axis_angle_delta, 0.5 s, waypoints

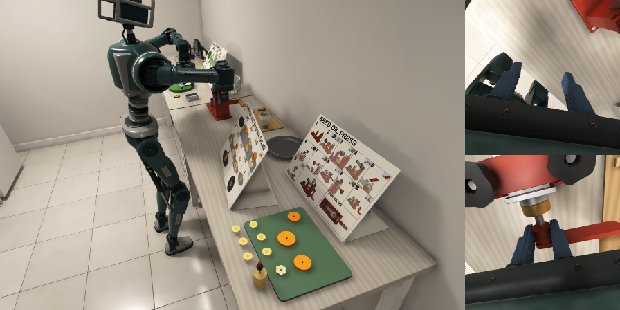R 447 -104 131, 0 0 -100, 98 -21 0, 23. L 299 51 233, 1 0 -100, 39 -92 1, 60. Base. Camera -249 -1486 785, 39 74 -55, 87 -50 -5

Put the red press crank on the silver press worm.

right position: 0.1 0.4 0.0; rotation: -0.58 -0.80 -0.17 0.1; gripper: 0.0
base: 0.0 0.0 0.0
